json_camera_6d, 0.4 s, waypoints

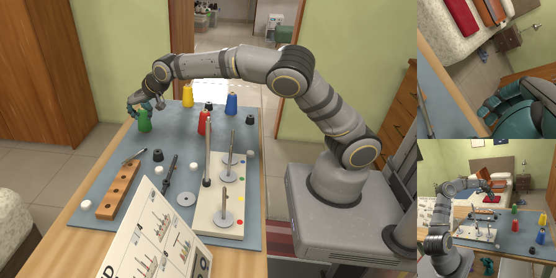R -208 -72 869, 2 60 80, -99 -11 11, 26, tips 13 20 104, 18 59 105, 3 58 105. Base. Camera 662, 3 -81 -59
{"arm": {"position": [-0.208, -0.072, 0.869], "rotation": [-0.159, 0.789, -0.594, -0.987, -0.115, 0.113], "gripper": 0.026, "thumb": [0.013, 0.020, 0.104], "index": [0.018, 0.059, 0.105], "middle": [0.003, 0.058, 0.105]}, "base": [0.000, 0.000, 0.000]}

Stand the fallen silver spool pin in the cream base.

{"arm": {"position": [-0.209, -0.068, 0.872], "rotation": [-0.159, 0.788, -0.594, -0.987, -0.114, 0.113], "gripper": 0.026, "thumb": [0.013, 0.020, 0.104], "index": [0.018, 0.059, 0.105], "middle": [0.003, 0.058, 0.105]}, "base": [0.000, 0.079, 0.001]}
